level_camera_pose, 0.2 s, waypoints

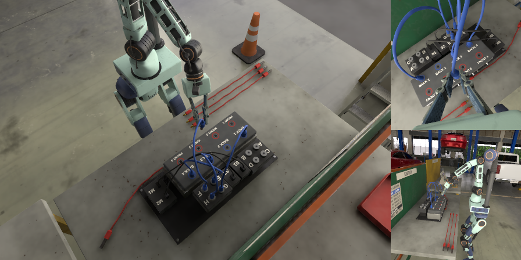R 17 890 555, 14 88 -46, -95 -1 -30, 20. Base. Camera 1161, -1 87 50, 100 1 0
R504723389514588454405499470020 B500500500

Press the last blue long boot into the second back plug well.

R514725387514585450404500472010
